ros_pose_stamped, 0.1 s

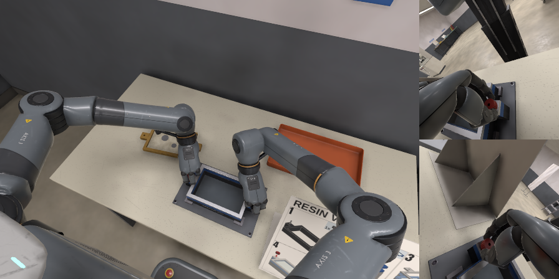R 443 -175 942, 0 0 -100, -83 -55 0, 18, tips 16 28 123, 25 63 125, 6 63 124, -13 42 57. L 445 66 942, 0 -1 -100, 84 55 0, 18, tips 17 -29 123, 25 -63 125, 6 -63 125, -13 -41 58. Base. Camera 156 -163 1699, 50 24 -83, 39 -92 -3
right_pose: {position: {x: 0.4426, y: -0.1750, z: 0.9417}, orientation: {x: 0.881, y: -0.472, z: -0.001, w: 0.002}}
right_gripper: {position: 0.0178}
right_thumb: {thumb_x: 0.0160, thumb_y: 0.0284, thumb_z: 0.1230}
right_index: {index_x: 0.0249, index_y: 0.0625, index_z: 0.1246}
right_middle: {middle_x: 0.0056, middle_y: 0.0629, middle_z: 0.1238}
right_ring: {ring_x: -0.0135, ring_y: 0.0420, ring_z: 0.0571}
left_pose: {position: {x: 0.4450, y: 0.0658, z: 0.9423}, orientation: {x: 0.475, y: 0.880, z: -0.002, w: 0.002}}
left_gripper: {position: 0.0177}
left_thumb: {thumb_x: 0.0172, thumb_y: -0.0291, thumb_z: 0.1233}
left_index: {index_x: 0.0250, index_y: -0.0633, index_z: 0.1247}
left_middle: {middle_x: 0.0056, middle_y: -0.0632, middle_z: 0.1246}
left_ring: {ring_x: -0.0134, ring_y: -0.0413, ring_z: 0.0576}
base: {forward: 0.0000, left: 0.0000, turn_left: 0.000}

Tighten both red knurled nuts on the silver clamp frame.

right_pose: {position: {x: 0.4409, y: -0.1759, z: 0.9416}, orientation: {x: 0.738, y: -0.675, z: 0.002, w: 0.000}}
right_gripper: {position: 0.0034}
right_thumb: {thumb_x: 0.0189, thumb_y: 0.0501, thumb_z: 0.1159}
right_index: {index_x: 0.0239, index_y: 0.0515, index_z: 0.1211}
right_middle: {middle_x: 0.0056, middle_y: 0.0531, middle_z: 0.1198}
right_ring: {ring_x: -0.0133, ring_y: 0.0413, ring_z: 0.0576}
left_pose: {position: {x: 0.4453, y: 0.0669, z: 0.9421}, orientation: {x: 0.680, y: 0.733, z: 0.002, w: -0.001}}
left_gripper: {position: 0.0032}
left_thumb: {thumb_x: 0.0183, thumb_y: -0.0491, thumb_z: 0.1163}
left_index: {index_x: 0.0240, index_y: -0.0513, index_z: 0.1212}
left_middle: {middle_x: 0.0056, middle_y: -0.0522, middle_z: 0.1196}
left_ring: {ring_x: -0.0133, ring_y: -0.0411, ring_z: 0.0577}
